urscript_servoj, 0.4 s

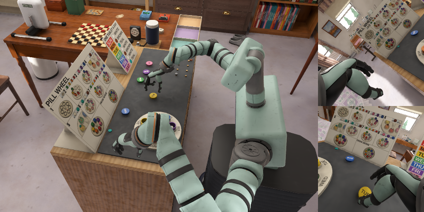R joints 68 76 -34 121 95 -79 94, 551 -173 61, -5 45 -89, 100 -1 -6, 36, tips 13 6 105, 12 73 105, 5 37 62. L joints 105 99 -52 116 124 -99 73, 510 299 209, 0 0 -100, -100 7 0, 45, tips 13 -11 105, 18 -69 106, 3 -68 105. Torso joints 113. Camera 325 713 881, 15 -68 -72, -98 -22 1
servoj([1.1791, 1.3195, -0.5858, 2.1140, 1.6530, -1.3779, 1.6435]) # right
rq_move(141) # right
set_thumb([0.013, 0.006, 0.105]) # right
set_index([0.012, 0.073, 0.105]) # right
set_middle([0.005, 0.037, 0.062]) # right
servoj([1.8330, 1.7304, -0.9151, 2.0298, 2.1677, -1.7269, 1.2790]) # left
rq_move(112) # left
set_thumb([0.013, -0.011, 0.105]) # left
set_index([0.018, -0.069, 0.106]) # left
set_middle([0.003, -0.068, 0.105]) # left
set_torso([0.113])

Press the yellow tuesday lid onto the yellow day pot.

servoj([1.3982, 1.2555, -0.7681, 2.1410, 1.6477, -1.7042, 1.8212]) # right
rq_move(139) # right
servoj([1.8327, 1.7310, -0.9148, 2.0299, 2.1681, -1.7257, 1.2783]) # left
rq_move(111) # left
set_thumb([0.013, -0.010, 0.105]) # left
set_middle([0.003, -0.069, 0.106]) # left
